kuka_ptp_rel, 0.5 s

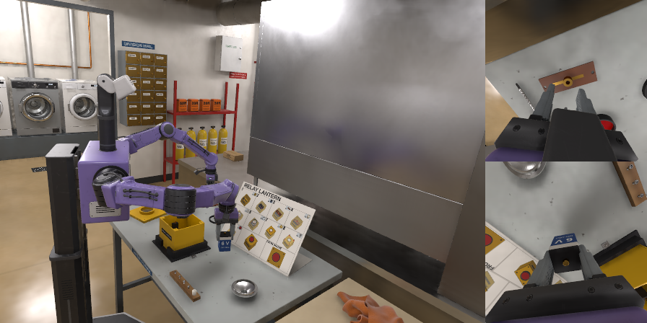R joints 102 48 69 102 -58 -91 -4, 506 -206 130, 0 0 -100, -99 12 0, 48. L joints 115 31 10 64 -12 -62 1, 588 440 67, 0 0 -100, -16 -99 0, 44. Torso joints 743. Base. Camera 148 -1345 809, 33 90 -28, 95 -32 8

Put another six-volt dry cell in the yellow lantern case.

R: PTP_REL {A1 9.30, A2 -5.95, A3 4.15, A4 10.01, A5 11.42, A6 -6.12, A7 6.92}
R: GRIP(37.6)
L: PTP_REL {A1 0.09, A2 0.00, A3 -0.04, A4 0.12, A5 -0.04, A6 0.06, A7 0.03}
